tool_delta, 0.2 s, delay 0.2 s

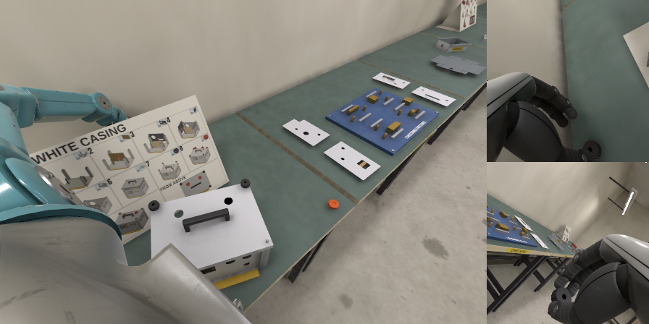R 582 390 122, 25 85 47, 39 -53 75, 16, tips 16 31 124, 24 61 125, 6 63 125. L -359 534 586, -5 99 -9, -47 -10 -88, 42, tips 15 -19 124, 24 -75 125, 6 -75 125. Base. Head 39 47. Camera 1441, 0 73 69, 100 0 0

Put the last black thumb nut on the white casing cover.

R500500500500500500485t500518494i499495498m500490496 L497505521500500500501t500500500 B500500500 E500500
